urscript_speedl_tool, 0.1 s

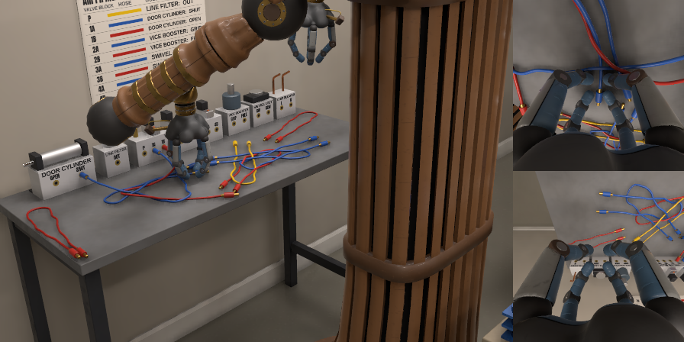R 151 492 2032, -8 99 8, -100 -8 4, 33, tips 0 -26 178, 26 0 179, 0 26 179, -26 0 179. L -226 748 1747, 0 100 0, -88 0 48, 32, tips 0 26 179, 26 0 179, 0 -26 179, -26 0 179. Base. Camera 766, -2 40 92, 100 4 0

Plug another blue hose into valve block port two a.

speedl(in_tool([0.000, 0.000, 0.000, 0.00, 0.00, 0.00]), a=5) # right
rq_move(212) # right
set_thumb([0.000, 0.000, 0.000]) # right
set_index([0.000, 0.000, 0.000]) # right
set_middle([0.000, 0.000, 0.000]) # right
set_ring([0.000, 0.000, 0.000]) # right
speedl(in_tool([0.000, 0.000, 0.000, 0.00, 0.00, 0.00]), a=5) # left
rq_move(211) # left
set_thumb([0.000, 0.000, 0.000]) # left
set_index([0.000, 0.000, 0.000]) # left
set_middle([0.000, 0.000, 0.000]) # left
set_ring([0.000, 0.000, 0.000]) # left
set_base([0.000, 0.000, 0.00])
